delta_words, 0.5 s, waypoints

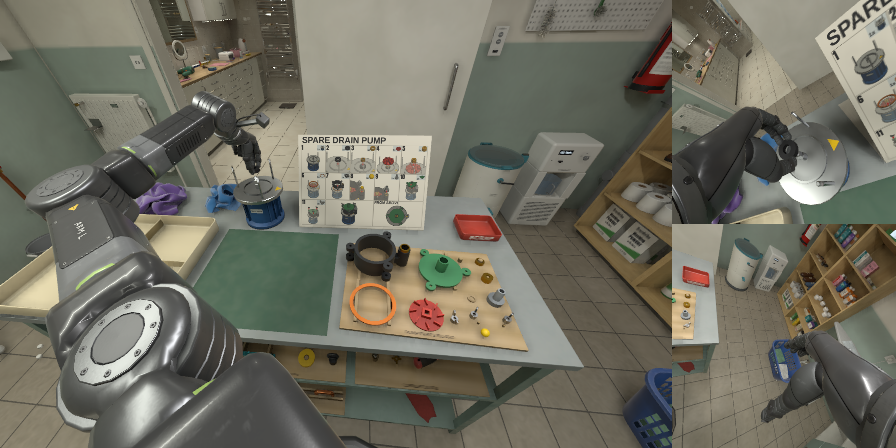R 500 116 -57, 0 100 0, 71 0 71, 96, tips 15 -12 123, 21 106 124, 4 106 125, -13 107 122, -28 104 102. L -262 364 691, 0 100 1, -1 1 -100, 26, tips 16 -27 124, 24 -68 125, 6 -68 125, -10 -43 55, -22 -42 51. Base. Head 45 40. Camera 565, -1 66 75, 100 2 0

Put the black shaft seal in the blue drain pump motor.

R right 0 L down 16 near 1 tipright 1 close 14t502481494i499511497m500509497r500500500l500500500 B500500500
